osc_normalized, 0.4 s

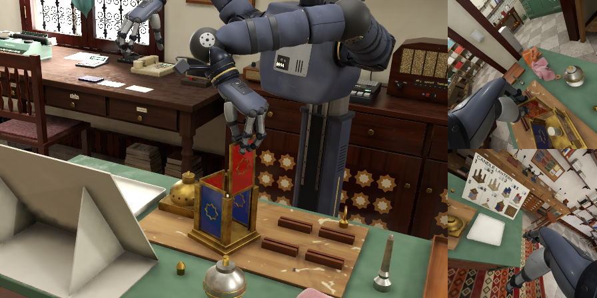R 473 -243 1155, 0 0 -100, 100 0 0, 96, tips 15 -12 123, 21 106 124, 4 106 125, -13 107 122, -28 104 102. L 610 256 1048, -3 5 -100, 9 -99 -5, 0, tips 16 -39 125, 26 -51 126, 5 -54 125, -11 -43 56, -22 -42 51. Base. Camera 1367 899 1433, -68 -63 -37, -69 72 4

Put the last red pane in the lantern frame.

[0.000, 0.000, 0.000, 0.000, 0.000, 0.000, -1.00, 0.000, 0.000, 0.000, 0.000, 0.000, 0.000, 0.000, 0.000, 0.000, 0.000, 0.000, 0.000, 0.000, 0.000, 0.000, 0.007, 0.005, -0.040, 0.000, 0.000, 0.000, 1.00, 0.000, 0.000, 0.000, 0.000, 0.000, 0.000, 0.000, 0.000, 0.000, 0.000, 0.000, 0.000, 0.000, 0.000, 0.000, 0.000, 0.000, 0.000]
